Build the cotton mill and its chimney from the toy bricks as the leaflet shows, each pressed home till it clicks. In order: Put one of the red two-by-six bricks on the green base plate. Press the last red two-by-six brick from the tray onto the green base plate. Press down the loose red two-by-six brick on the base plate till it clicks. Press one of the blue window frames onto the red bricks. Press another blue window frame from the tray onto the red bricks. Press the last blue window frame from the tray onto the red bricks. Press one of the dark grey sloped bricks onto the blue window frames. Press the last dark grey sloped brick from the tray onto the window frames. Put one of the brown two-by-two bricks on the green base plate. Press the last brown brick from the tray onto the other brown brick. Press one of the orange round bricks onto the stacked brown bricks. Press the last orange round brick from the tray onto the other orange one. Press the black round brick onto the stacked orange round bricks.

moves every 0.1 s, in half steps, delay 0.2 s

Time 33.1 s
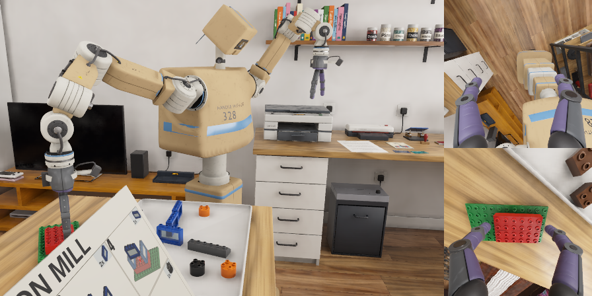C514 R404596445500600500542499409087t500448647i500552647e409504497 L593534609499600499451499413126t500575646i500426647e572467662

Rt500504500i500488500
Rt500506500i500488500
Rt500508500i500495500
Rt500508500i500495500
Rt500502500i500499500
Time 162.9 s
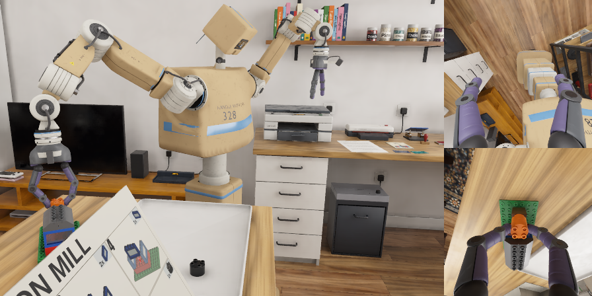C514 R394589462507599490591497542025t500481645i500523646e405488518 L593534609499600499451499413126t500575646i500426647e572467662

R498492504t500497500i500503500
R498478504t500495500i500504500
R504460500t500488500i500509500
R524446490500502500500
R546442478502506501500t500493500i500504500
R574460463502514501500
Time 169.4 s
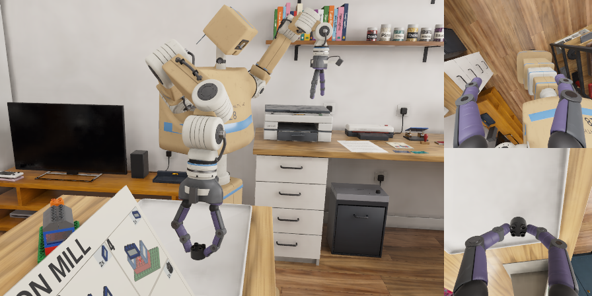C514 R485591414497599488593499464025t500479645i500521646e465502474 L593534609499600499451499413126t500575646i500426647e572467662

hold
hold
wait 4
R498494504
hold
R498496504
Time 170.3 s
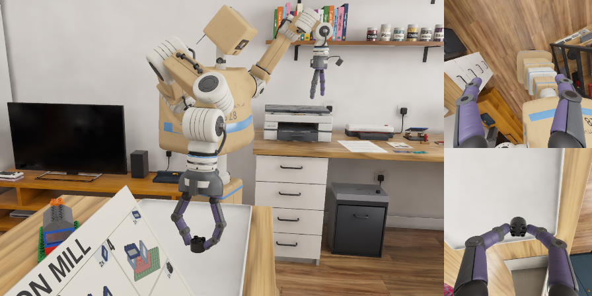C514 R485590414496599489593499464025t500479645i500521646e465501474 L593534609499600499451499413126t500575646i500426647e572467662

hold
R496496505
R479492513
R460488524
R437486537500496500500e432478513
R421482545500492500500e416476519
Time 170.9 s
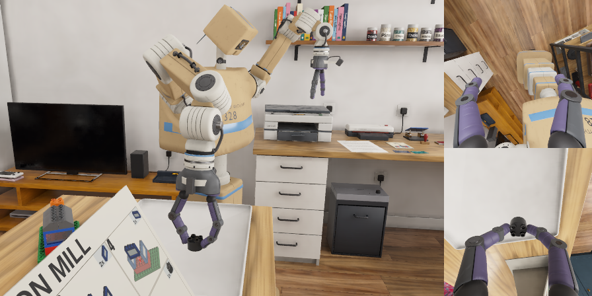C514 R481589416496599488593499464025t500479645i500521646e459499475 L593534609499600499451499413126t500575646i500426647e572467662

R408480551502484501500e402480529
R400480554502476501500e400484537
R396480557502470501500e402482548
R396480559502468501500e416476556
R394480558501468503500
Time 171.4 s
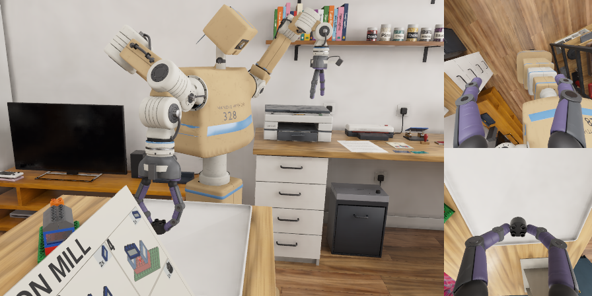C514 R458585429499599488598498480025t500479645i500521646e433494484 L593534609499600499451499413126t500575646i500426647e572467662

R392480557501468503500
R394480558502470501500
R397480555502470501500
R395480556502470501500
R395480554501470503500
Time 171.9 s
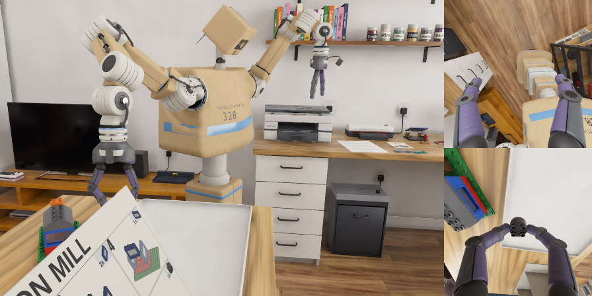C514 R429580444503599489599499512025t500479645i500521646e416486502 L593534609499600499451499413126t500575646i500426647e572467662

R398480553499470502500
R400482554500470500500
R400486554500472500500
R407492548499478502500e458528545
R428506539499486502500e449548535
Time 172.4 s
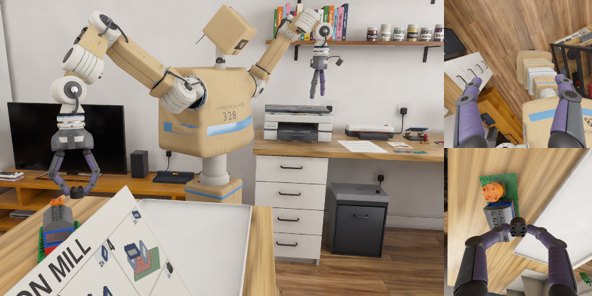C514 R406577457505599489594499535025t500479645i500521646e409483518 L593534609499600499451499413126t500575646i500426647e572467662

R454518528e462544519
R477518514
R493514506
hold
R501500503
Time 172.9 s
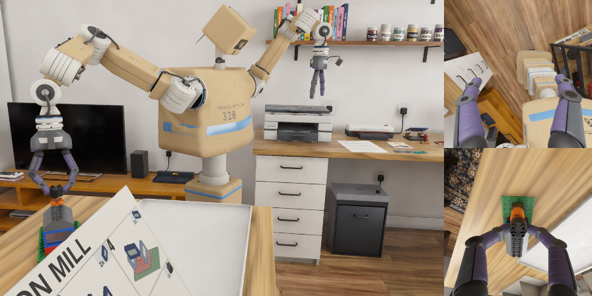C514 R395581462506599489591499541025t500479645i500521646e401491524 L593534609499600499451499413126t500575646i500426647e572467661

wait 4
R499498502
hold
hold
R499496502
hold
hold
R500504500
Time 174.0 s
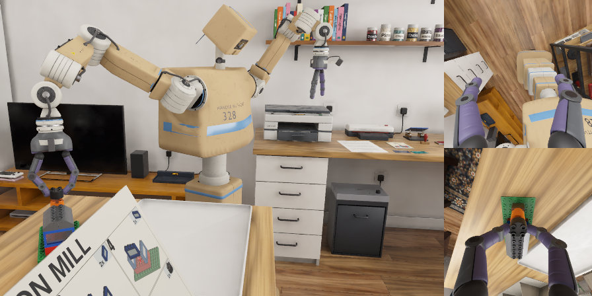C514 R395581462505599489591500541025t500479645i500521646e401491523 L593534609499600499451499413126t500575646i500426647e572467662

R498508499501498498500
R499506502
R501502503
R502498501
R501498498
R496498500
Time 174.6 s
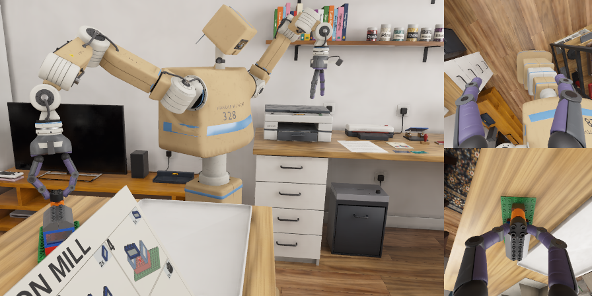C514 R395583462506599490591499541025t500479645i500521646e401492522 L593534609499600499451499413126t500575646i500426647e572467662

R492498503
R492498508
R498498510
R505498509
R510498502
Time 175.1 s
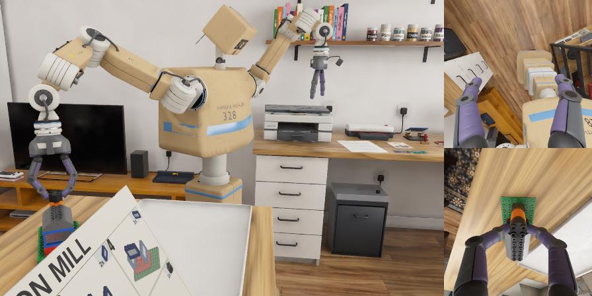C514 R394583462506599490591499541025t500479645i500521646e401492523 L593534609499600499451499413126t500575646i500426647e572467662

R506500496
R500500494
R496506498
R496512505
R495514507
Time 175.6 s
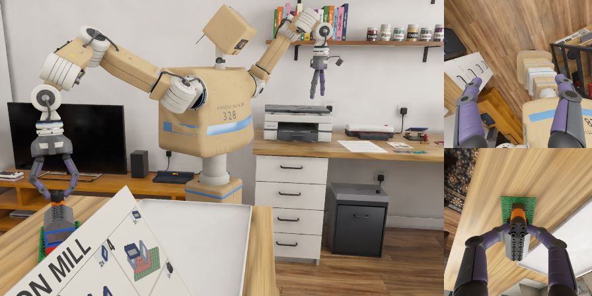C514 R395583462506599490591499541025t500479645i500521646e401492522 L593534609499600499451499413126t500575646i500426647e572467661

R496514505
R496512505
hold
R497504503
R497496503
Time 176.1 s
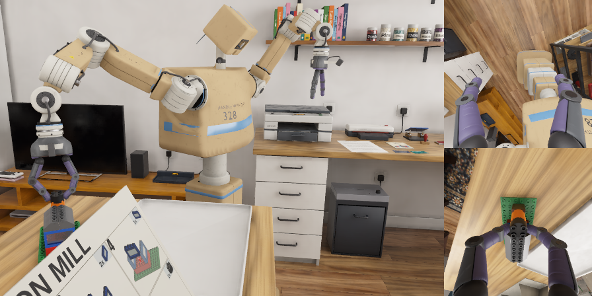C514 R395584462506599489591499542025t500480645i500521645e401493522 L593534610499600499451499413126t500575646i500426647e572467662

R497496503
hold
hold
R498496504t500518493i500473489
Rt500506498i500490497
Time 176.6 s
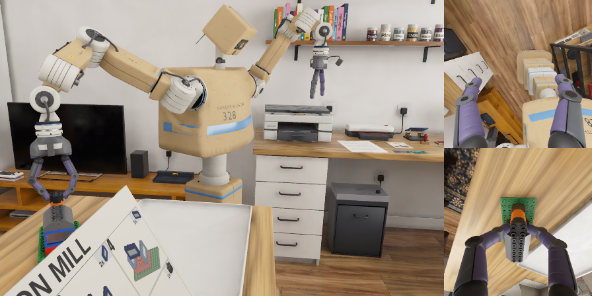C514 R395584462506599490591499541025t500479645i500521646e401493522 L593534609499600499451499413126t500575646i500426647e572467661

R499494502t500499500i500501500
R499490502t500497500i500503500
R503478503t500496500i500505500
R511466505t500487500i500513500e505488509
R536460506e492508514
R562458506i500509500e484522513
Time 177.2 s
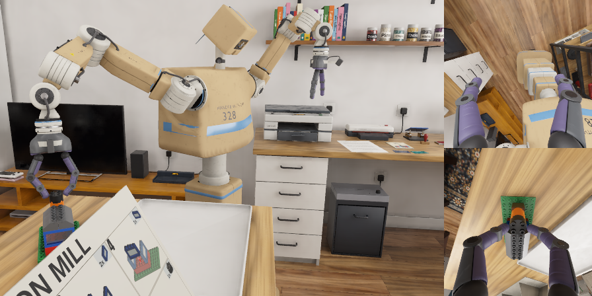C514 R395580462506599490591499541037t500473645i500527646e402491523 L593534609499600499451499413126t500575646i500426647e572467662

R585460509i500503500e488516508
R598466510t500499501
R598472510
R591478510
R572484508
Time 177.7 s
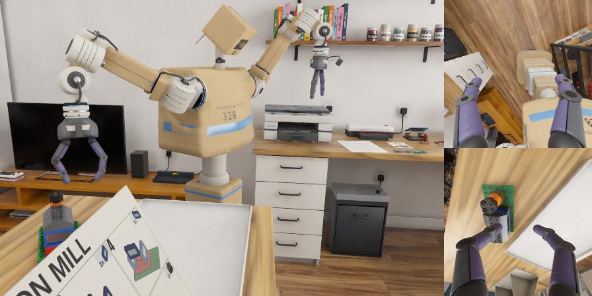C514 R419571464505599489591500541054t500464646i500535646e400492525 L593534609499600499451499413126t500575646i500426647e572467661

R553488507
R534490506
R518492503
R509494504
hold
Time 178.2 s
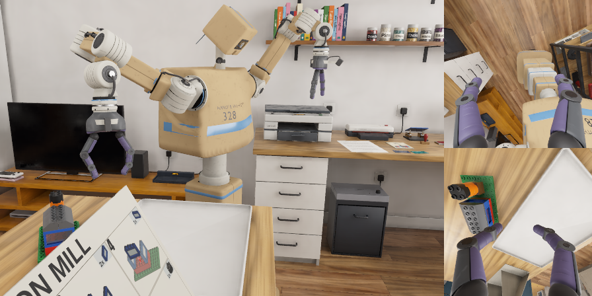C514 R429569464505599490591499541054t500464646i500535646e402491522 L593534609499600499451499413126t500575646i500426647e572467662

hold
hold
hold
hold
hold
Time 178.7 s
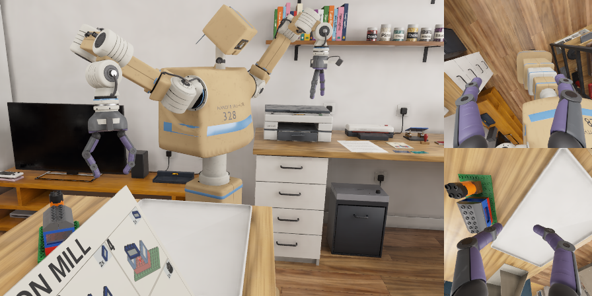C514 R430569465506599490591499541054t500464646i500535646e402491522 L593534609499600499451499413126t500575646i500426647e572467662

hold
hold
hold
hold
hold
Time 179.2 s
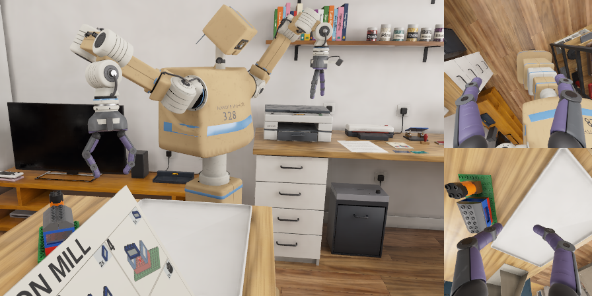C514 R430569465506599490591499541054t500464646i500535646e402491522 L593534609499600499451499413126t500575646i500426647e572467662

done
